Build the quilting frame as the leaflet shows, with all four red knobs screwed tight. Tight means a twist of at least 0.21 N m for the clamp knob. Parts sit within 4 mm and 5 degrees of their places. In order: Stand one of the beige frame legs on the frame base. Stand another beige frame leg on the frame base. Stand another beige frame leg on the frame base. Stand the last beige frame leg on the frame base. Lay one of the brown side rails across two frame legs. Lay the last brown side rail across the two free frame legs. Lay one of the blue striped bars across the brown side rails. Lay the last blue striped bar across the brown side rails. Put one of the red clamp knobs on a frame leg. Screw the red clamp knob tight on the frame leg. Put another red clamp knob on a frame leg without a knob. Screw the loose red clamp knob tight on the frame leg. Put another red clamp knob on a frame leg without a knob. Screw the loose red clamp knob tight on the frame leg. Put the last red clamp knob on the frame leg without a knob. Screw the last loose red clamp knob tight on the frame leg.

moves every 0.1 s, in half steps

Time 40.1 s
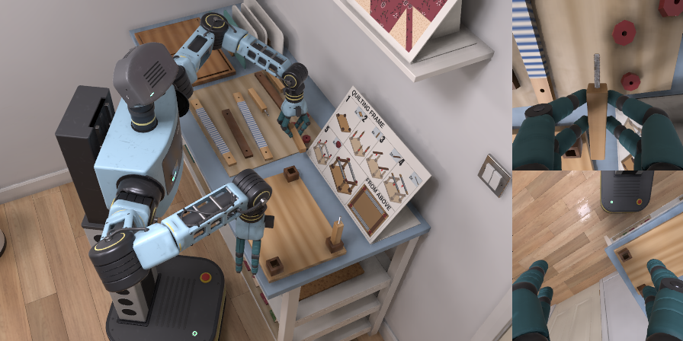C550 R502781430500600501512499599112t519434631i519566631m481566631r481434631e438727388 L540838583504599487595500530015t518515629i519484630m481485631r481516630e470766624

hold
hold
hold
hold
hold
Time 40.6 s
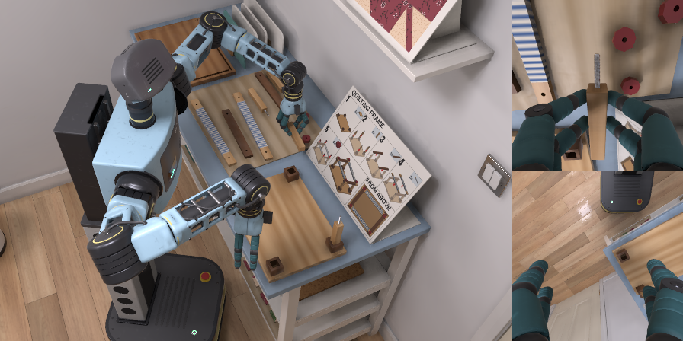C550 R502781431500600500512500599112t519434631i519566631m481566631r481434631e438727389 L539839584504599487595500530015t518515629i519484630m481485631r481516630e470766625

hold
hold
hold
hold
hold
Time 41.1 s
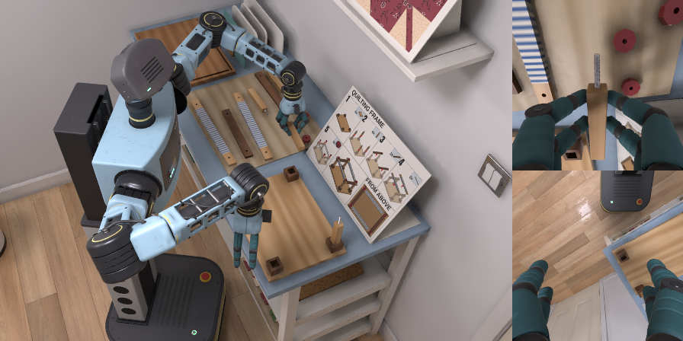C550 R502781432500600500512500599112t519434631i519566631m481566631r481434631e438727389 L539839585504599487595500530015t518515629i519484630m481485631r481516630e470766625

L490486481513484505500
L480472464527466513500
L469456436542446523500
L461450415551432530500
L455448396554424538500m500543466
